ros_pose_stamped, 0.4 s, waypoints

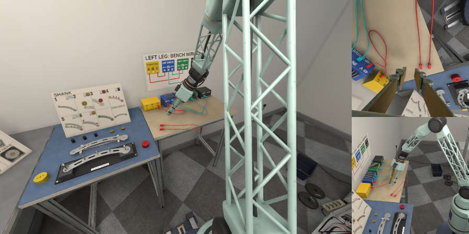R 769 -113 109, 34 40 -85, -79 61 -2, 31. Base. Camera 59 173 614, 73 -34 -59, -42 -91 0
pose: {position: {x: 0.7685, y: -0.1131, z: 0.1094}, orientation: {x: -0.425, y: 0.863, z: 0.108, w: 0.249}}
gripper: {position: 0.0313}
base: {forward: 0.0000, left: 0.0000, turn_left: 0.000}

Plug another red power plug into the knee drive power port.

pose: {position: {x: 0.7408, y: -0.0843, z: 0.0770}, orientation: {x: -0.526, y: 0.792, z: 0.170, w: 0.258}}
base: {forward: 0.0004, left: 0.0000, turn_left: 0.001}
